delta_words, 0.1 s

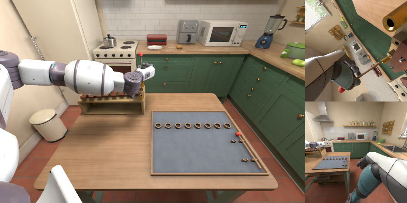R 585 218 -249, -47 83 30, 33 -15 93, 119, tips 21 -13 152, 30 130 154, 6 130 155. L -66 305 750, -34 -1 94, -94 0 -34, 3, tips 22 -46 153, 34 -69 155, 9 -68 155. Base. Head 40 38. Camera 1371, 0 61 79, 100 0 0

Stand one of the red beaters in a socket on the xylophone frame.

R right 0t500500500i500500500m500500500 L down 4 tipaway 1 tipleft 1 close 3t502486496i499507498m499507497 B500500500
